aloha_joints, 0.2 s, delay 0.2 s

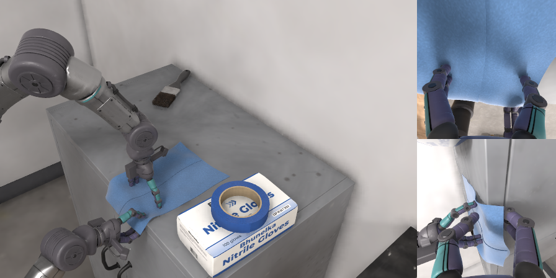R joints 24 3 124 102 9 45 14, 339 134 5, 58 73 -37, -23 -29 -93, 18, tips 0 -15 96, 8 14 97, -8 14 97. L joints 132 -11 -16 106 37 -33 103, 335 213 11, 0 0 -100, 75 -66 0, 83, tips 0 48 96, 8 -47 97, -8 -47 97. Torso joints 337. Camera 533 -398 662, -8 78 -62, 99 10 1
[2.297, -0.186, -0.281, 1.854, 0.646, -0.578, 1.799, 1.00, 0.000, 0.048, 0.096, 0.008, -0.047, 0.097, -0.008, -0.047, 0.097, 0.422, 0.050, 2.166, 1.789, 0.155, 0.792, 0.248, 0.21, 0.000, -0.015, 0.096, 0.008, 0.014, 0.097, -0.008, 0.014, 0.097, 0.337]

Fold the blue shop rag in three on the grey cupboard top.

[2.294, -0.178, -0.278, 1.856, 0.648, -0.570, 1.794, 0.99, 0.000, 0.048, 0.096, 0.008, -0.046, 0.098, -0.008, -0.047, 0.098, 0.420, 0.054, 2.166, 1.799, 0.154, 0.799, 0.250, 0.03, 0.000, -0.007, 0.096, 0.008, 0.005, 0.097, -0.008, 0.007, 0.097, 0.337]
